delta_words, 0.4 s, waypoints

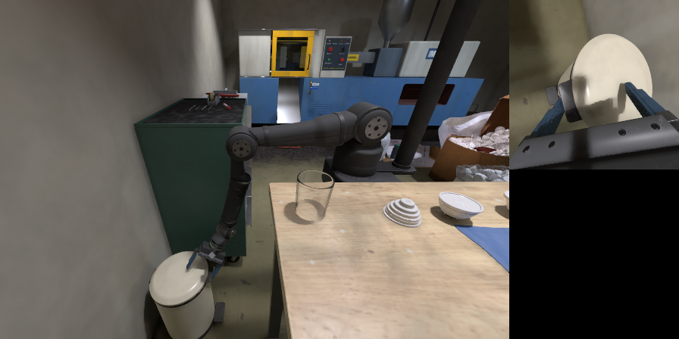R -235 809 544, -52 78 -35, -83 -56 -2, 110. Camera 1196, 0 48 88, 100 0 0

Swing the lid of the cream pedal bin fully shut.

R down 16 close 1
